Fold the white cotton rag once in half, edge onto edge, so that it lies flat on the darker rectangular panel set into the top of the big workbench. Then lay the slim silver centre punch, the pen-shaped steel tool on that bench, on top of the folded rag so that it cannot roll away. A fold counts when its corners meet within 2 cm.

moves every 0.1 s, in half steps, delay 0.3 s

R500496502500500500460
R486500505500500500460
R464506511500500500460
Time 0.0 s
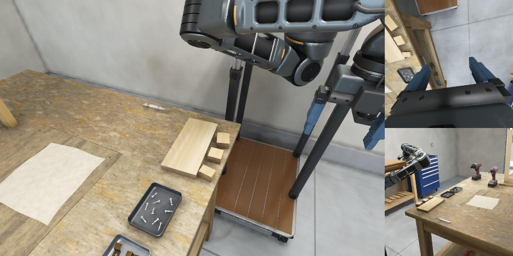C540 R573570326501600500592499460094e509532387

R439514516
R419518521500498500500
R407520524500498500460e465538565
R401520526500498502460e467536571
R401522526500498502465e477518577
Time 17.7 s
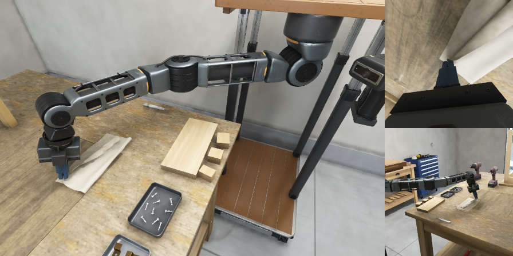C540 R404629348473596489589529536002e494574406

R502494502500500500534
R502492502
hold
R504492500
hold
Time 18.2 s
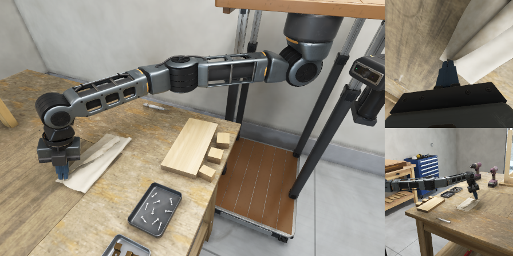C540 R404629348473596489589529536002e494574405

R502492502
R502492502
R502494502498500504500
R506502502494500512500e492500556
R508512506493500522500
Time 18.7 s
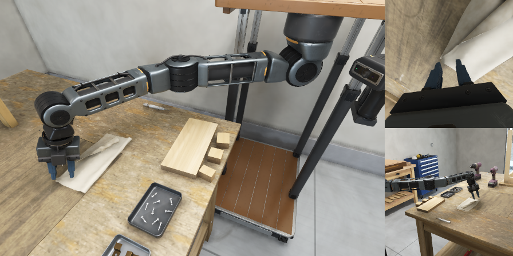C540 R404628348473596489589529536036e494573406

R498510500491500520500
R482504491493500514500
R469498485494500510500
R467496485496500508500
R467494487498500506500
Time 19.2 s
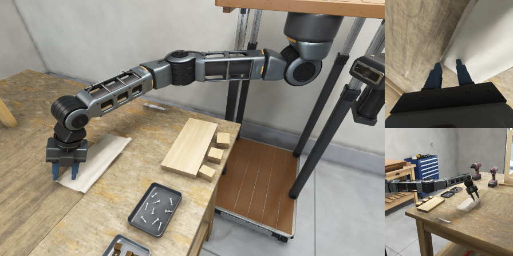C540 R403630347461591484584542534036e492575418

R469490485498500506500
R476476489496500506500
R486458495
R500448508502494502500
R513448516506488498500
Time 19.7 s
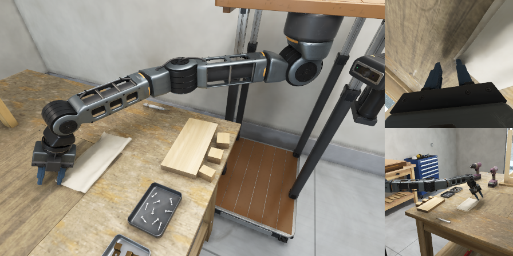C540 R395630344456588482581548533036e493576408

R517464521508480494500
R519480519512470492500
R523486523514466491500
R525486527514466491500
R527488531514468491500e497486516
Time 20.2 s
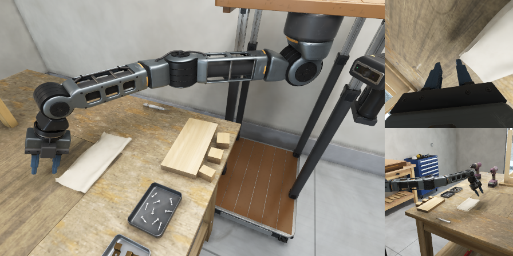C540 R395619346459589480578545544036e493571409

R527488529514468489500e500486506
R527488529514466489500e500488502
R527488529514466489500
R525486533514466489500
R525488531514466489524
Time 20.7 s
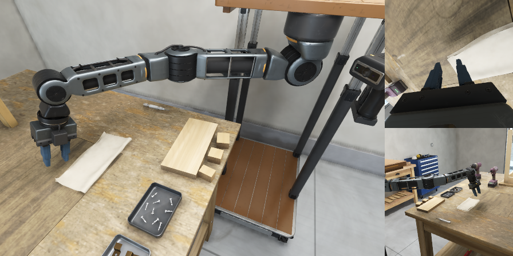C540 R402617353473595482563531572036e493568412

R525486531514468491500
R527486531514468491500
R525486533514466489500
R525486531514466489500
R525486529514468489500
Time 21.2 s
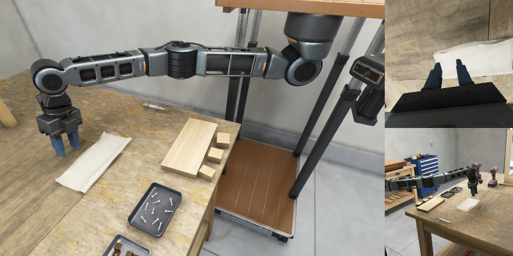C540 R408615361487598488539516591036e493566413

R523488529512472492500
R519490521510478494500
R513492518508484496500
R508494508504490498500
R506496506
